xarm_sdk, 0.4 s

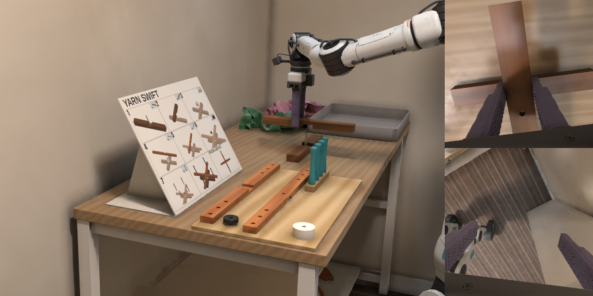R 386 -422 385, 0 0 -100, 0 -100 0, 128. L 600 262 96, -1 1 -100, 60 -80 -1, 40. Base. Camera -950 1469 512, 83 -49 -25, -51 -86 2
right.set_servo_cartesian([386.3, -421.8, 385.2, 180.0, 0.1, 0.0])
right.set_gripper_position(850)
left.set_servo_cartesian([600.3, 262.4, 96.2, -179.5, 0.2, 36.8])
left.set_gripper_position(263)
base.move(0.0, 0.0, 0.0)

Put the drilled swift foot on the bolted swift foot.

right.set_servo_cartesian([385.8, -421.5, 385.6, 180.0, 0.1, 0.0])
left.set_servo_cartesian([603.7, 261.0, 86.8, -179.9, 0.1, 36.7])
left.set_gripper_position(189)
